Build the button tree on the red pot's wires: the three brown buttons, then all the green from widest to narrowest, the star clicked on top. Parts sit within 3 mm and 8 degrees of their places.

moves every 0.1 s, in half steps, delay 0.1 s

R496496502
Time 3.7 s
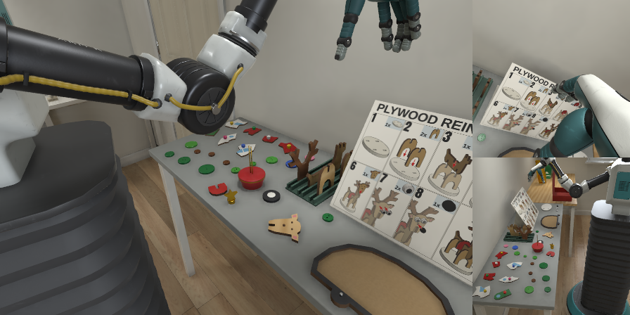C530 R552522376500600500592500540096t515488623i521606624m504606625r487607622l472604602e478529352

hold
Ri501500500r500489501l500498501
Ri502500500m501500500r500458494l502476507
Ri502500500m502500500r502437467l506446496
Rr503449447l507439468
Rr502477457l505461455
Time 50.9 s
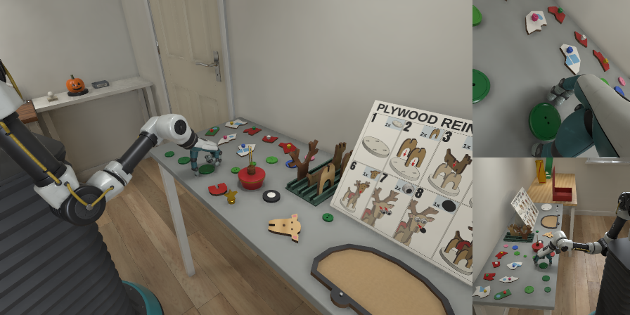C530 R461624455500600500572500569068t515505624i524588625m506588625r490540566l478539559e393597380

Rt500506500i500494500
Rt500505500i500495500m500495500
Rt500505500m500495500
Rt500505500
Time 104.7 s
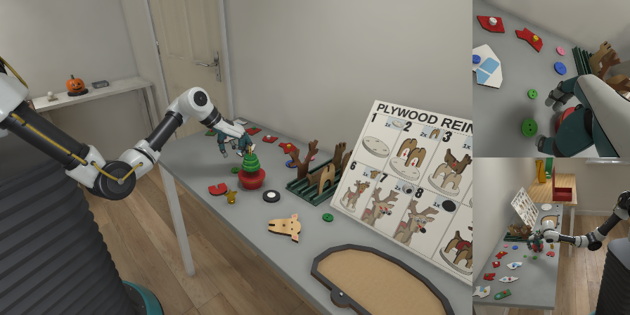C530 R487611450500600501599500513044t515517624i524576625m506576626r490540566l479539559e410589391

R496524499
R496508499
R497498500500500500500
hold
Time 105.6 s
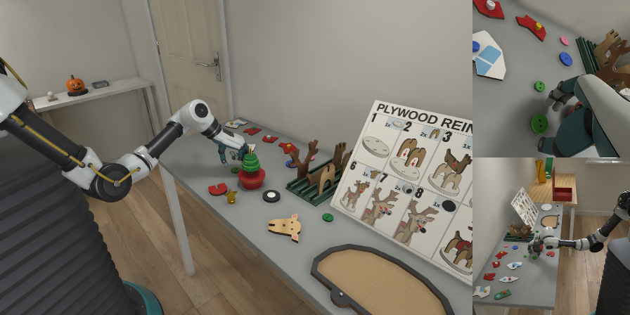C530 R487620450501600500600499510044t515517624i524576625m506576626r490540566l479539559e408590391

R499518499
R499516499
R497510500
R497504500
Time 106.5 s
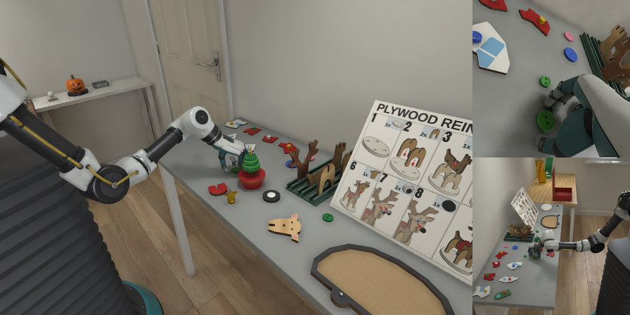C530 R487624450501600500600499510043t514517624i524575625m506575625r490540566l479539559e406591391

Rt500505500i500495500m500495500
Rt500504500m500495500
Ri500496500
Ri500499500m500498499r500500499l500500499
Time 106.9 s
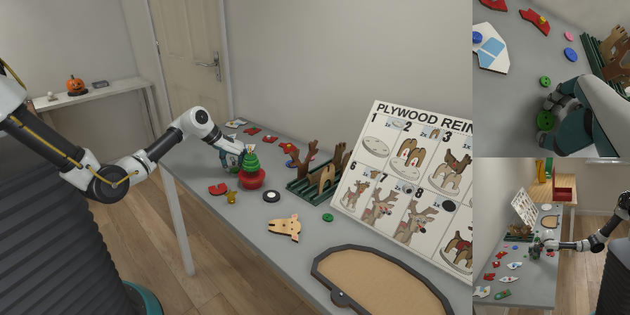C530 R486624450500600500600500510031t515523625i524569625m506568626r490540566l479539559e406591391

Rr500500498
Rt501505499i500499500l500500498
Rm500499500
R499498499r500500499
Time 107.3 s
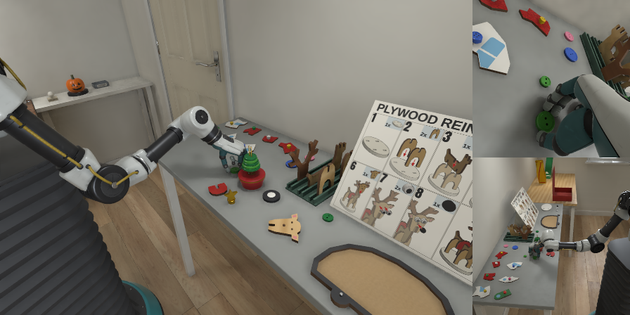C530 R486624450500600500600500510030t515523625i524568625m506567625r490540564l479539558e406591391

R499492499t500504499
R499482499m500498500
R500472500
R497464500
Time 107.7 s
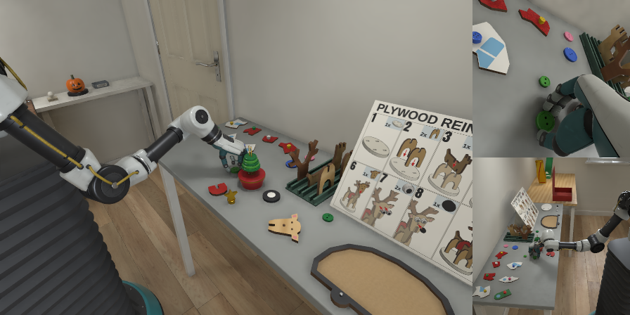C530 R487623450500600500600500510028t515524624i524568626m506567625r490540564l479539557e406591391

R497458500
R497464500
hold
R497492500
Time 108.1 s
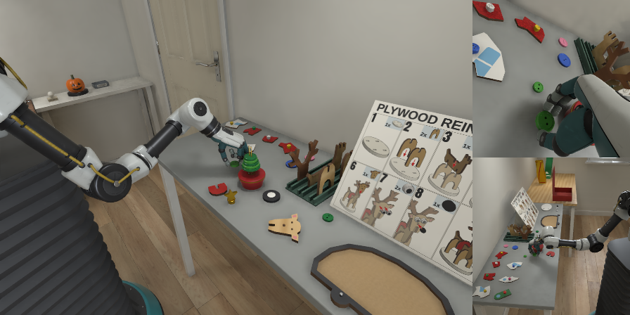C530 R487617450501600500600499510028t515524624i524568626m506567626r490540564l479539557e408590391

hold
hold
R499488499500494500500
R500478497497488503500
R504464496497478506500
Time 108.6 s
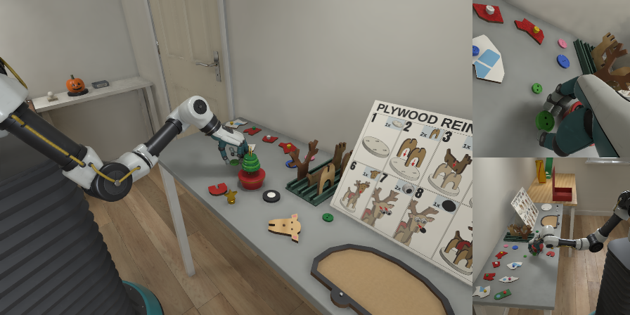C530 R487616450501600500599499511028t515524624i524568626m506567626r490540564l479539557e408590391

R508454494498470509500
R514446491498464509500
R518440486498462509500
R520436480499460507500
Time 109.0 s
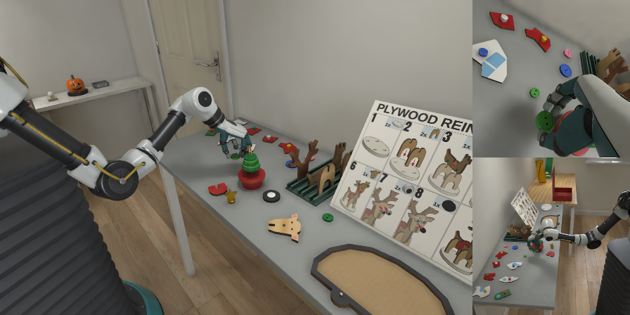C530 R488609449496600498596504528028t515524624i524568626m506567626r490540564l479539557e415587388

R520436475500460506500
R515436474500458503500
R513436474500458503500
R509442475499460501500
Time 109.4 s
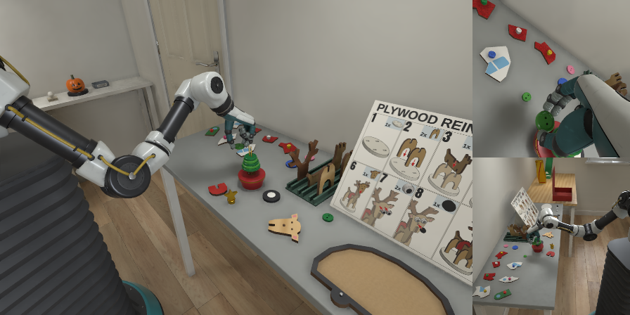C530 R492597445493600495584508553028t515524624i524568626m506567626r490540564l479539557e427580379

R507452477499462501500
R506464478499462501500
R507470477499462501500
R509476475500462500500
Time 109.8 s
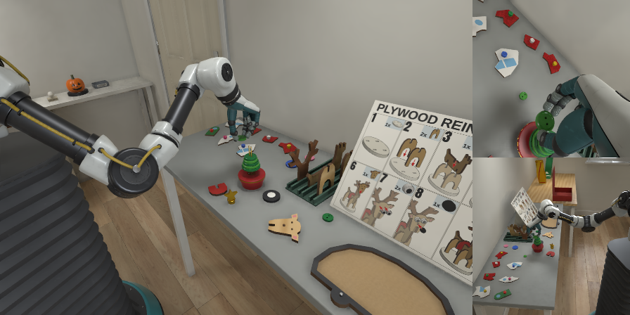C530 R494588440494600492567510573028t515524624i524568626m506567626r490540564l479539557e436572370

R510480474501462501500
R511482472504460501500
R513482474506462500500
R509488478506468500500
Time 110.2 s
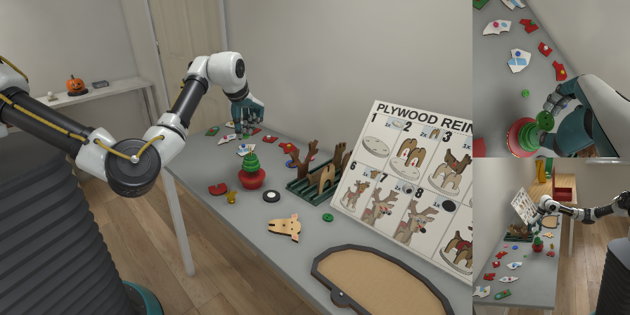C530 R497585435496600491546510588028t515524624i524568626m506567626r490540564l479539557e442563360

R506492484506472500500
R502494489504478498500
R504494490504484498500
R501498493504486498500
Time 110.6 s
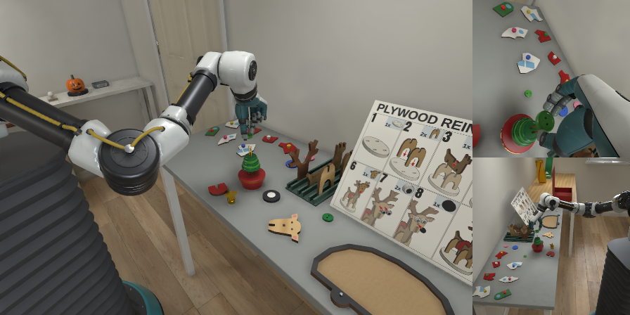C530 R499583432498600494527506596028t515524624i524568626m506567626r490540564l479539557e445557353

R501500493506486500500
R500502494505486497500
R501504493505486497500
R500512494505482497500
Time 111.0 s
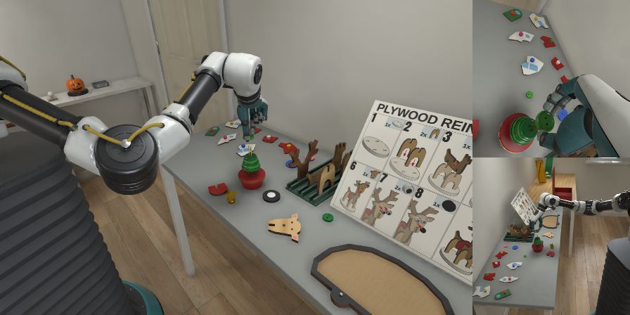C530 R499584431499600497518503598028t515524624i524568626m506567626r490540564l479539557e445554350

R500516494508478497500
R499518499508480497500
R499514499505486497500
R497508500504492498500
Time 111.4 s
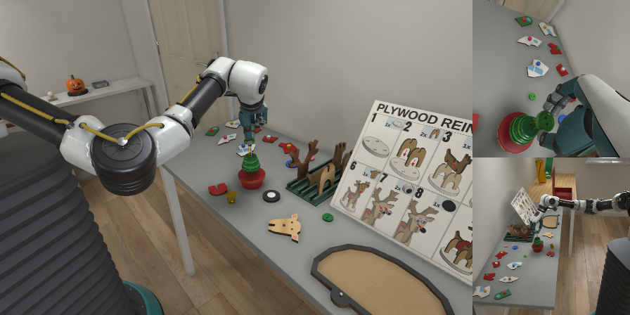C530 R500587430501600502505498600028t515524624i524568626m506567626r490540564l479539557e445552348

hold
hold
hold
R497498500
R497500500497500500500
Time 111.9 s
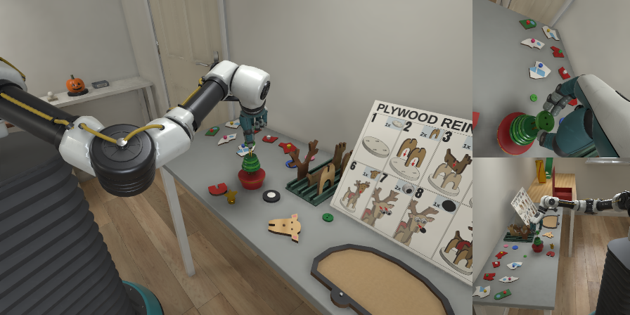C530 R500589430502600504502496600028t515524624i524568626m506567626r490540564l479539557e445553348

R496502502
R496502502
R497504500
R499504499
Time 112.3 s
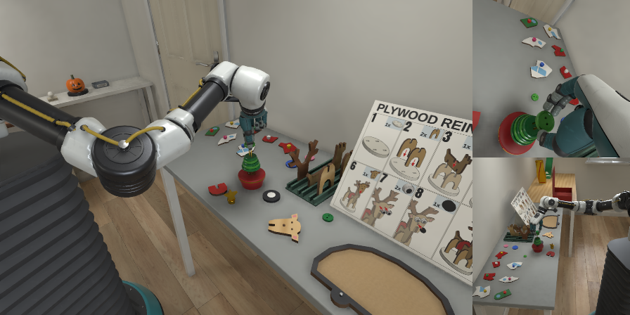C530 R500590430502600503502497600028t515524624i524568626m506567626r490540564l479539557e445554349

hold
R497498500
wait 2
R496512499
R496528499
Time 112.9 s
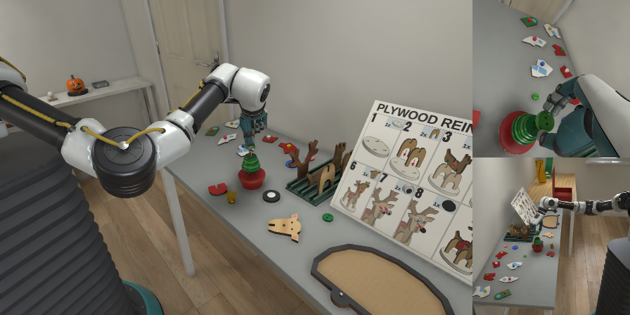C530 R500591430502600503502497600028t515524624i524568626m506567626r490540564l479539557e445554349

R497536500
R497530500t500502500
R499516499t500501500i500499500m500499500
Rt500499500i500501500m500501500
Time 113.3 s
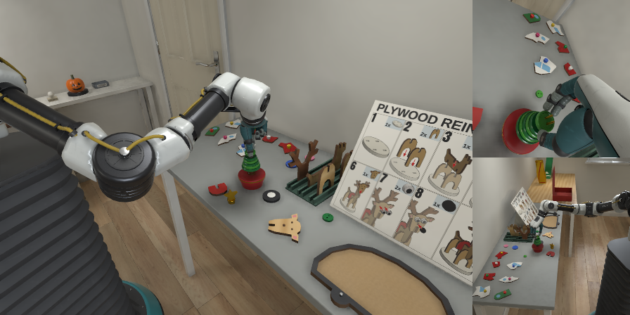C530 R500597430502600503502497600028t515524624i524568626m506567626r490540564l479539557e443557350

Rt500497500i500504500m500504500
R497496500t500495500i500506500m500505500
Rt500496500m500506500
Rt500499500r500500501l500500501
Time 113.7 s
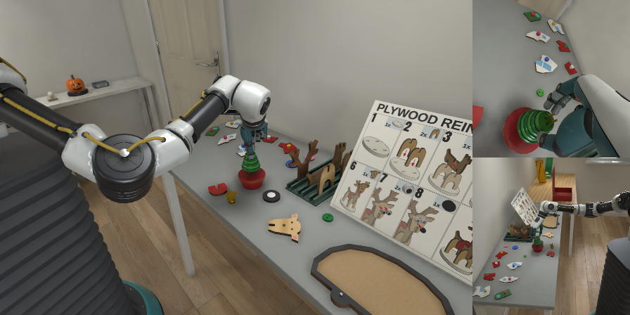C530 R500598430502600503502497600035t514521624i524571626m507571626r490540564l479539557e443558350

Rr500500502l500500502
hold
hold
R497478500
R497460500500502500500
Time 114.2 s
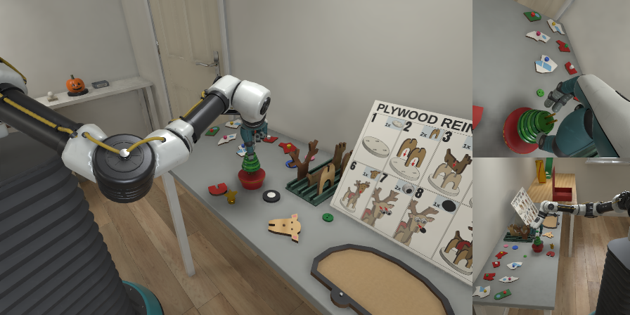C530 R500598430502600503502497600039t515520624i524574626m507575626r490540565l479539559e443558350

R499438499500508500500
R501432496499514501500
R505440491499520501500m500499500
R509458490497524503500
